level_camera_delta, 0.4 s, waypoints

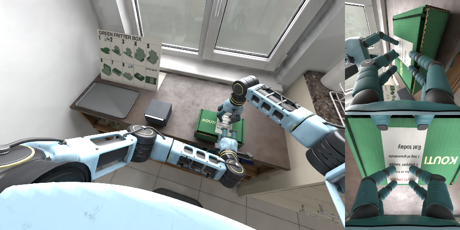R 270 586 375, 0 100 1, -96 0 29, 26, tips 19 -21 131, 19 21 131, -19 22 131, -19 -20 131. L 240 570 277, 25 47 85, -13 88 -45, 23, tips 19 20 131, 19 -20 131, -19 -20 131, -19 20 131. Base. Head 17 56. Camera 1408, 0 83 56, 100 0 0

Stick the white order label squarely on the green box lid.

R500509497498500500499t500500500i500500500m500501500r500497501 L498499493500501500501t500500500i500500500m500500500r500500500 B500500500
